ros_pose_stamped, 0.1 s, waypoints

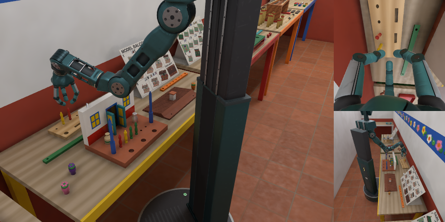R 465 -357 155, 1 -5 -100, -17 98 -5, 24, tips 0 -20 152, 17 10 152, -18 10 152. Base. Camera 424 821 774, -30 -79 -53, -94 35 0
pose: {position: {x: 0.4648, y: -0.3573, z: 0.1553}, orientation: {x: -0.087, y: 0.996, z: -0.027, w: 0.000}}
gripper: {position: 0.0241}
thumb: {thumb_x: 0.0000, thumb_y: -0.0204, thumb_z: 0.1522}
index: {index_x: 0.0174, index_y: 0.0101, index_z: 0.1524}
middle: {middle_x: -0.0178, middle_y: 0.0103, middle_z: 0.1521}
base: {forward: 0.0000, left: 0.0000, turn_left: 0.000}

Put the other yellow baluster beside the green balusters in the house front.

pose: {position: {x: 0.4963, y: -0.3756, z: 0.1210}, orientation: {x: -0.127, y: 0.992, z: -0.017, w: 0.007}}
gripper: {position: 0.0239}
index: {index_x: 0.0172, index_y: 0.0098, index_z: 0.1523}
middle: {middle_x: -0.0180, middle_y: 0.0102, middle_z: 0.1521}
